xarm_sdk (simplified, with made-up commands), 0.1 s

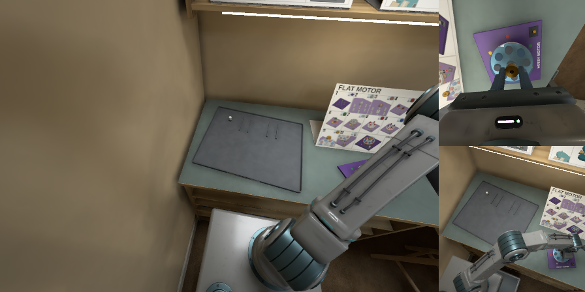R 428 -420 84, 0 0 -100, -95 -32 0, 28. Base. Camera -4 163 683, 59 11 -80, 18 -98 0
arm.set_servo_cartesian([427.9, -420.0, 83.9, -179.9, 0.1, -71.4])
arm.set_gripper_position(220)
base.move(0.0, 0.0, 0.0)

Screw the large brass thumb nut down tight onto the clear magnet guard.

arm.set_servo_cartesian([428.1, -421.0, 81.8, -179.9, 0.1, -100.4])
arm.set_gripper_position(184)
base.move(-0.1, 0.0, 0.0)
